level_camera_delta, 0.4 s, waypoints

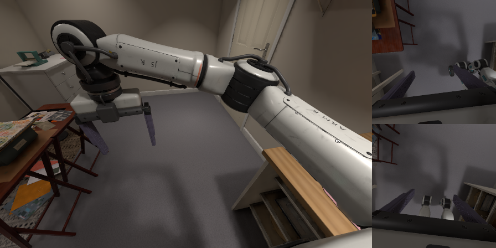R -170 290 246, 0 100 0, 97 0 25, 128. L -521 236 78, 0 100 0, 97 0 25, 128. Base. Head -14 40. Camera 1258, 0 65 76, 100 0 0

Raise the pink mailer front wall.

R500500499500500500500 L500500499500500500500 B596500500
